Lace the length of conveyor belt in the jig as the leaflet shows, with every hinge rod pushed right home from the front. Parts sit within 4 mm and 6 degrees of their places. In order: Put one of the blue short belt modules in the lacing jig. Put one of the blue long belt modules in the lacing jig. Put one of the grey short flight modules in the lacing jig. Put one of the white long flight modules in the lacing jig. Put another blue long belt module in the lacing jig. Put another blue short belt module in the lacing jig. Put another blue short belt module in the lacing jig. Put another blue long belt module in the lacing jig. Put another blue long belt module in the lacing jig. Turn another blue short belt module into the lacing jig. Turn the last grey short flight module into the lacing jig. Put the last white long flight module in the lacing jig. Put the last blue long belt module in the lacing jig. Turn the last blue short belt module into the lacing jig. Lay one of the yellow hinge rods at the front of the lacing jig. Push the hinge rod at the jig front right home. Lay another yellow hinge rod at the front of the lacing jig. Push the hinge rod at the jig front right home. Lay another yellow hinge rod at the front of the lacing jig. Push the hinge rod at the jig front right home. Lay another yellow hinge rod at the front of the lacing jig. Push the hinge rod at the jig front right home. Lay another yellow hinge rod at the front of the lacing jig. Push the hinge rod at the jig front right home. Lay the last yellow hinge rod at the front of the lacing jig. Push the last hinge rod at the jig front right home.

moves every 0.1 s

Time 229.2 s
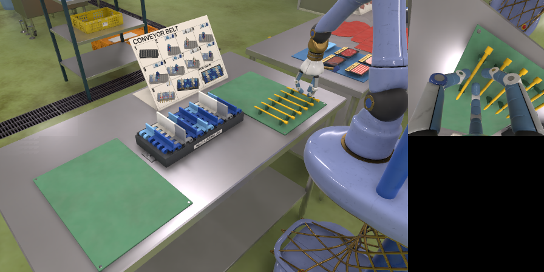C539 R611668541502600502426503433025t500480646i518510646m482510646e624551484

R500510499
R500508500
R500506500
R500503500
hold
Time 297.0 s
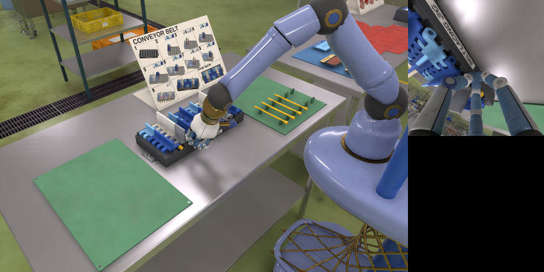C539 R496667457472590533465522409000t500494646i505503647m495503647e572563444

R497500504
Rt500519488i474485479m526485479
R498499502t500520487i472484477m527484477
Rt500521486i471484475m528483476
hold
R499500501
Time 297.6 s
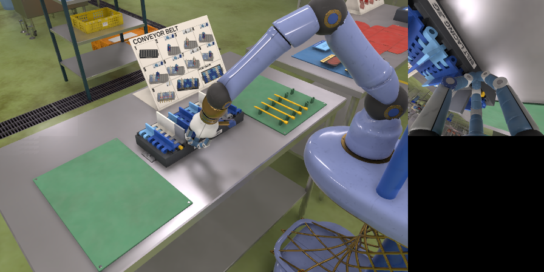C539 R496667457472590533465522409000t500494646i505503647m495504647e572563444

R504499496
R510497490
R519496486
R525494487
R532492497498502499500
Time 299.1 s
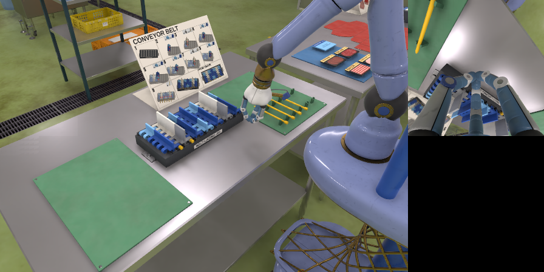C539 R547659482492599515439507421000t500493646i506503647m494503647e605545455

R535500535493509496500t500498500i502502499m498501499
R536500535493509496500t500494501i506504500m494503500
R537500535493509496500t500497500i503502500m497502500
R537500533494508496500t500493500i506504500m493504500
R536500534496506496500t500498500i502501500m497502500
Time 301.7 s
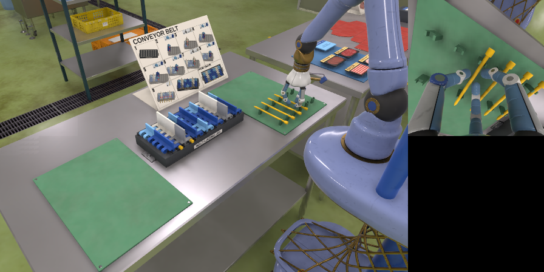C539 R595672526502600502426503433023t500480646i516510646m483510646e614550478

hold
hold
Rt500502500i498499500m502499500
Rt500505500i496498500m504498500
hold
Rt500505500i496498500m504498500
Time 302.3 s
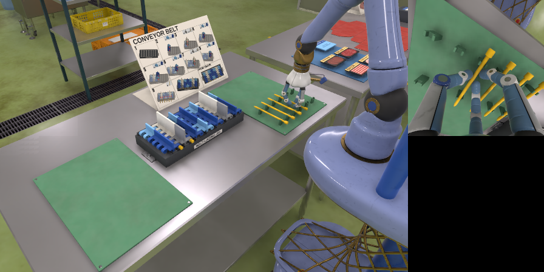C539 R595672526502600502426503433015t500485646i513508646m486508646e614550478

Rt500504500i496498500m504498500
Rt500505500i496497500m504498500
Rt500499500i496497500m504498500
Ri501500500m504497500
Ri501500499m505497499
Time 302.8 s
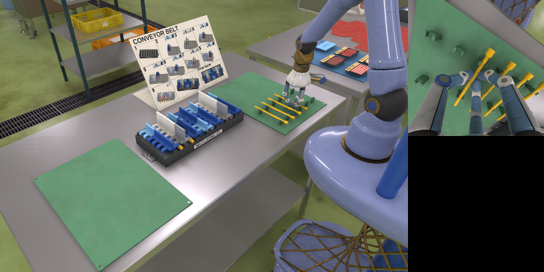C539 R595672526502600502426503433010t500485647i510506647m491506647e614550478

Rm505497499
Rt500503499i498498499m502498499
Rt500507497i493496497m504496497
Rt500509496i491495495m507495495
Ri493495496
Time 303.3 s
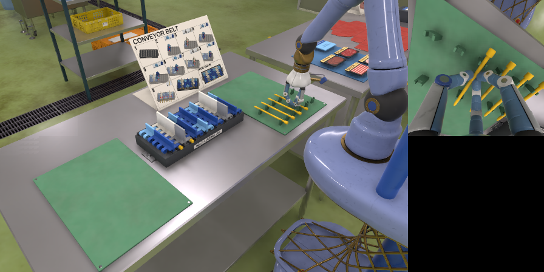C539 R595672526502600502426503433004t500486646i507505645m494505646e614550478

Ri495496498m506494496
Rt500507497
Ri496495497m505494496
hold
R500498500
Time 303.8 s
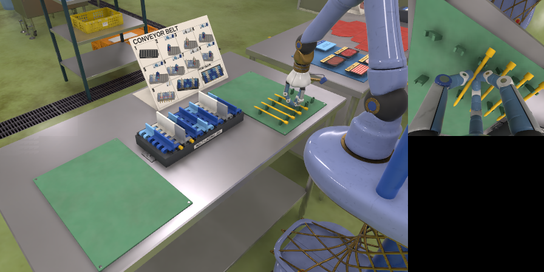C539 R595672526502600502426503433004t500486647i507505645m494504646e614550478

R500497500
R500495500
R500494500
R500493500
R500492500
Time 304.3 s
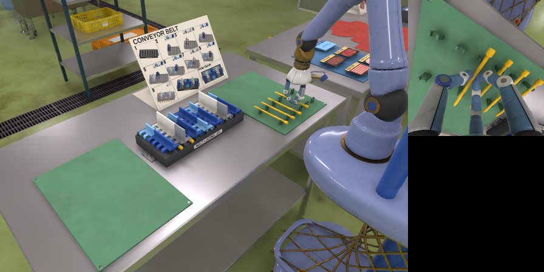C539 R595669526502600502426503433004t500486647i507505645m494504646e615549476

R500493500i497495498m504494497
R500495500
R500497500
R500498500
hold
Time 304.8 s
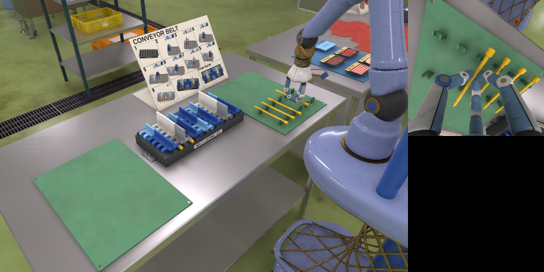C539 R595667526502600502426503433004t500486647i507504645m493504646e616548475

hold
hold
R497498496
R493496491
R489495486
R486495483
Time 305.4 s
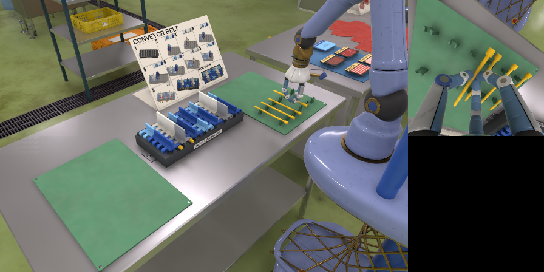C539 R592665521502600502426503433004t500486647i507504645m493504646e615547472

R482497479m503493497
R479498475
R475499470
R472500466
R470501464
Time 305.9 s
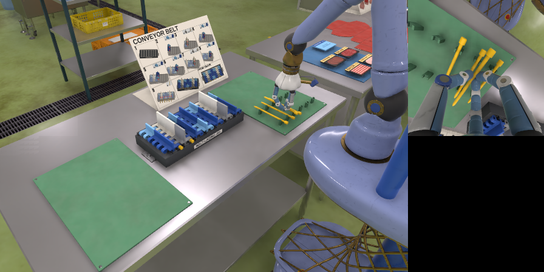C539 R579665505502600502426503433004t500486647i507504645m493504646e613545465

R470501463i498495498m504494497
R469500463
R469500464
R467501465
R466501467
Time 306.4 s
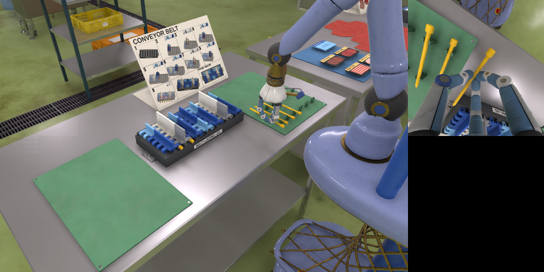C539 R561665486503600502426504433004t500486647i507504645m493504646e606546461

R465501467e480505492
R465501468
R465501468
R465501468t499509496i499495498
R465501468
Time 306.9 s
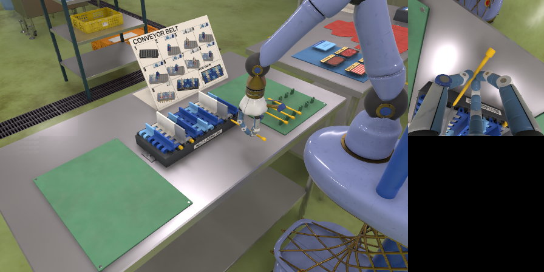C539 R542666468503600502426503433004t500486647i507504645m493504646e595549457

R465500468
R468500471
R472501474
R475502477
R478502481
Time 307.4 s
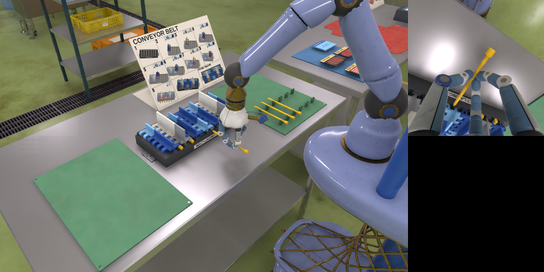C539 R526666453503600502426503433004t500486647i508504645m494504646e584555453

R482501485
R486501488
R491501492
R494501495
hold
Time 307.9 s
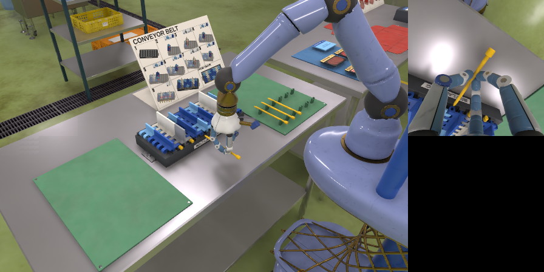C539 R520667448502600502426503433004t500486647i508504645m494504646e579558451

R500500499
hold
hold
hold
R499500501
R499499502
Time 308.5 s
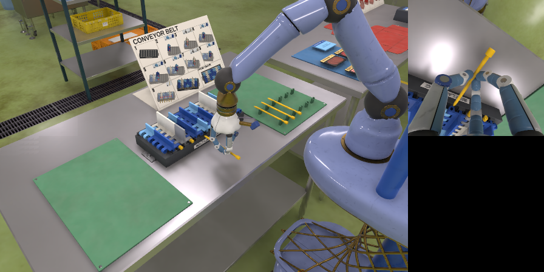C539 R520667448502600502426503433004t500486647i508504645m494504646e579558451

R498499503
R497499504
R496500504
R496500504
R497499504
